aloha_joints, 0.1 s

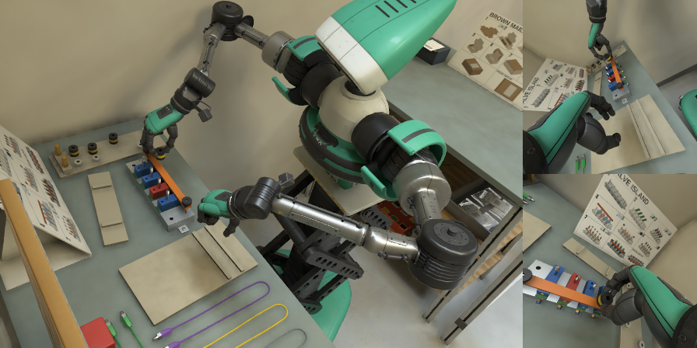R joints 110 72 -105 130 57 -70 69, 465 -229 980, 0 -1 -100, 100 -8 0, 18, tips 15 29 124, 24 62 126, 6 62 125, -10 42 56, -22 42 51. L joints 116 57 -109 114 114 -49 -25, 445 92 1012, 1 -1 -100, -28 96 -1, 34, tips 15 -23 124, 23 -71 125, 6 -71 125, -10 -40 66, -21 -39 60. Torso joints 260. Base. Camera 800 638 1801, -46 -57 -68, -85 50 16
[2.033, 0.989, -1.896, 1.990, 1.990, -0.852, -0.436, 0.35, 0.015, -0.023, 0.124, 0.023, -0.071, 0.125, 0.006, -0.071, 0.125, -0.010, -0.040, 0.066, -0.021, -0.039, 0.060, 1.915, 1.264, -1.834, 2.265, 0.996, -1.224, 1.202, 0.19, 0.015, 0.029, 0.124, 0.024, 0.062, 0.126, 0.006, 0.062, 0.125, -0.010, 0.042, 0.056, -0.022, 0.042, 0.051, 0.260, 0.000, 0.000, 0.000]

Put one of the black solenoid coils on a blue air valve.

[2.031, 0.990, -1.897, 1.990, 1.989, -0.850, -0.438, 0.35, 0.015, -0.022, 0.124, 0.023, -0.071, 0.125, 0.006, -0.071, 0.125, -0.010, -0.040, 0.066, -0.022, -0.039, 0.059, 1.913, 1.052, -1.812, 2.207, 1.020, -1.254, 1.295, 0.03, 0.017, 0.041, 0.121, 0.023, 0.055, 0.124, 0.006, 0.058, 0.123, -0.010, 0.043, 0.056, -0.021, 0.042, 0.051, 0.261, 0.000, 0.000, 0.000]
